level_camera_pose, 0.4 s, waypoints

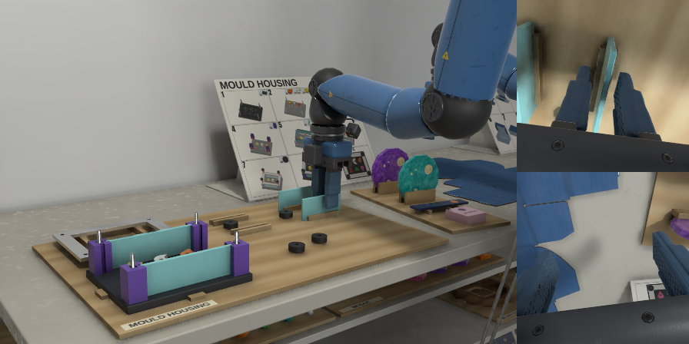R 444 204 1402, 0 100 0, -77 0 -63, 94. L 136 302 1131, 0 100 0, 58 0 -82, 26. Base. Camera 345, 0 21 98, 100 -1 0
R611551600500600500423500437094 L534576533500600500558500418026 B500500500

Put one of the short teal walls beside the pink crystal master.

R611551601 L534576532500600500558500418000
